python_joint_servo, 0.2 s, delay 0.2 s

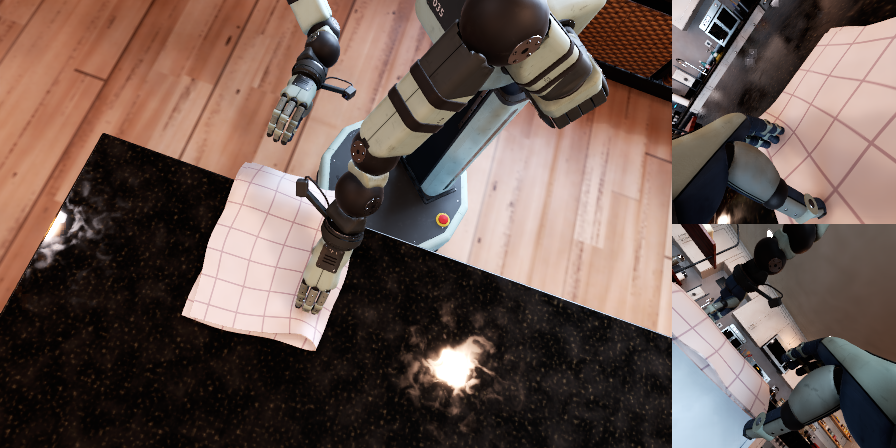R joints 70 32 49 121 -72 25 -141, 448 23 929, 66 54 -52, 37 37 85, 75, tips 13 -5 104, 18 83 105, 3 83 105, -10 83 102. L joints 140 -6 -2 115 21 3 43, 519 283 930, 3 0 -100, -73 -68 -2, 81, tips 13 7 103, 18 -89 104, 4 -87 105, -10 -90 102. Torso joints 713. Camera 664 410 1765, -25 -22 -94, -89 44 13
right.servo_j([1.222, 0.562, 0.858, 2.113, -1.248, 0.442, -2.463])
right.gripper.move(0.075)
right.move_thumb(0.013, -0.005, 0.104)
right.move_index(0.018, 0.083, 0.105)
right.move_middle(0.003, 0.083, 0.105)
right.move_ring(-0.010, 0.083, 0.102)
left.servo_j([2.435, -0.101, -0.032, 1.999, 0.359, 0.061, 0.747])
left.gripper.move(0.081)
left.move_thumb(0.013, 0.007, 0.103)
left.move_index(0.018, -0.089, 0.104)
left.move_middle(0.004, -0.087, 0.105)
left.move_ring(-0.010, -0.090, 0.102)
torso.move(0.713)

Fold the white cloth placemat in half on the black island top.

right.servo_j([1.112, 0.499, 0.940, 1.965, -1.245, 0.360, -2.443])
right.move_middle(0.003, 0.082, 0.105)
left.servo_j([2.408, -0.086, -0.044, 1.962, 0.353, 0.032, 0.736])
left.gripper.move(0.080)
left.move_thumb(0.014, 0.006, 0.103)
left.move_index(0.018, -0.090, 0.104)
left.move_middle(0.004, -0.087, 0.106)
left.move_ring(-0.010, -0.091, 0.102)
torso.move(0.712)
